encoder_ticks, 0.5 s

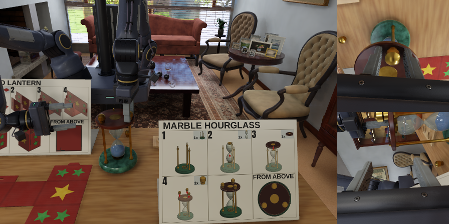R joints 15 67 9 83 51 81 -54, 474 -9 194, -29 96 0, 0 -1 -100, 70. L joints -33 37 -40 100 4 49 81, 486 200 212, -1 0 -100, 99 -11 0, 36. Torso joints 580. Base. Camera 1221 332 615, -89 0 -46, -2 100 3
2214,2809,2150,2991,2627,2970,1436,70,1670,2469,1593,3186,2093,2608,2966,36,580,0,0,2048

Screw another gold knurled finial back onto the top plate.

2214,2809,2150,2991,2627,2970,1436,70,1556,2555,1404,3187,2282,2631,3517,36,580,0,0,2048
